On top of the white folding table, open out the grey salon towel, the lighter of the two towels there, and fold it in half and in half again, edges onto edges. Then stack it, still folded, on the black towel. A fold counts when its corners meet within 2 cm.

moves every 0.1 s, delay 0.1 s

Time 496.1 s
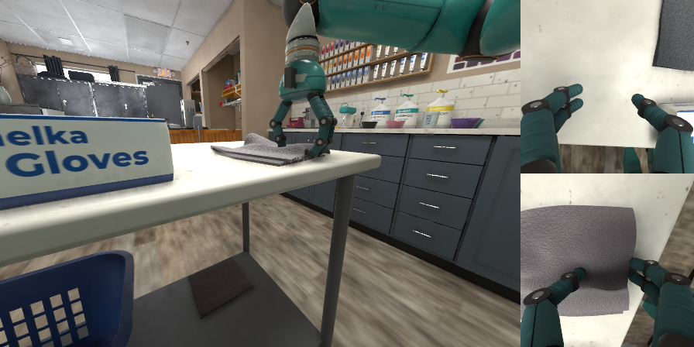C514 R518508337502600499575498434061t500461645i512539646m488539647e590461330 L381483269482595525582500558070t500544646i512458647m488457647e369464194 E466514

hold
Rt500499501
hold
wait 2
Rt500505500i500495500m500495500
R499501501499501500500
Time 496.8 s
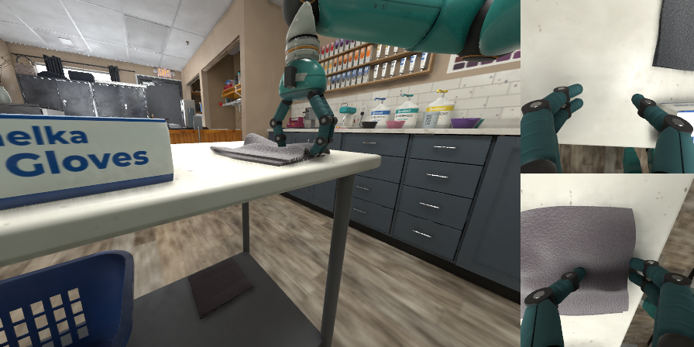C514 R518508337502600499575498434062t500460646i512539646m488539647e590461330 L381483269482595525582500558070t500544646i512458647m488457647e369464194 E466514

R498501502i500495500m500495500
R498501502t500505500i500495500m500495500
R498501502t500505500i500495500m500495500
R498501502t500505500i500495500m500495500
R498501502t500505500i500495500m500495500
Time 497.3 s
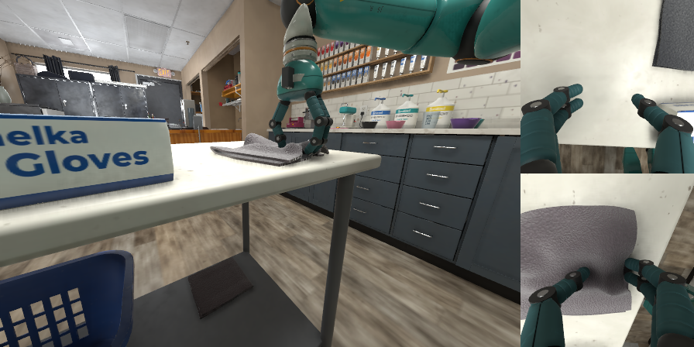C514 R517508338502600498574497433048t500467646i512532647m488532647e589462330 L381483269482595525582500558070t500544646i512458647m488457647e369464194 E466514

R498501502t500506500i500495500m500495500
R498501502t500506500i500495500m500495500
R498501502t500506500i500495500m500495500
R498501502t500506500i500495500m500495500
R498501502t500506500i500495500m500495500
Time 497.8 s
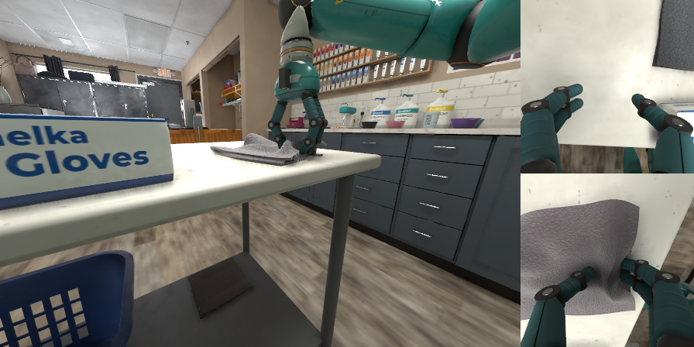C514 R515508339502600498574497433035t500474646i512526647m488525647e587463331 L381483269482595525582500558070t500544646i512458647m488457647e369464194 E466514

R498501502t500506500i500495500m500494500
R497501503t500506500i500495500m500494500
R497501503t500507500i500494500m500493500
R498501502t500507499i500494500m500493499
R498501502t500507499i500494500m500493499
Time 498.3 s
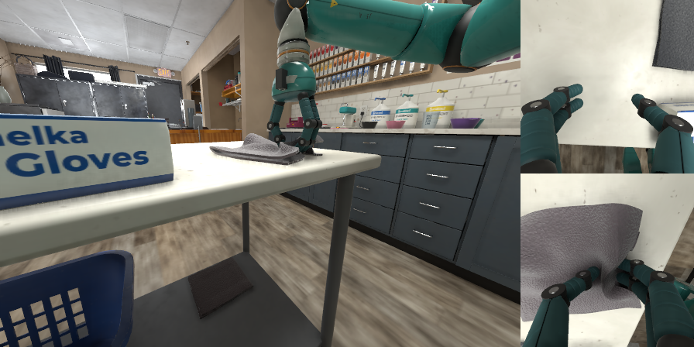C514 R514508340502600498574497433022t500481646i512520647m488520647e586464332 L381483269482595524582500558070t500544646i512458647m488457647e369464194 E466514

R497501502t500507499i500494499m500493499
R497501502i500494500
R498501502t500506500i500494500m500494500
R498501502t500506499i500494499m500493499
Rt500501499i500493499m500492499
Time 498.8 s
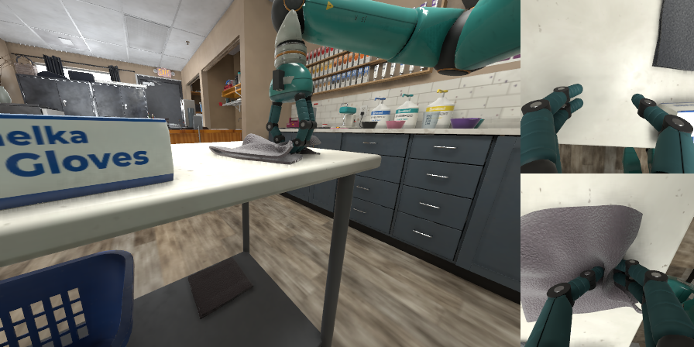C514 R513508341502600498574497433011t500487646i512515648m488516648e584465333 L381483269482595525582500558070t500544646i512458647m488457647e369464194 E466514

Rt500500499i500492499m500491498
Rm500496498
Ri500492499
Ri500492499
Rt500507497i500494497m500492497
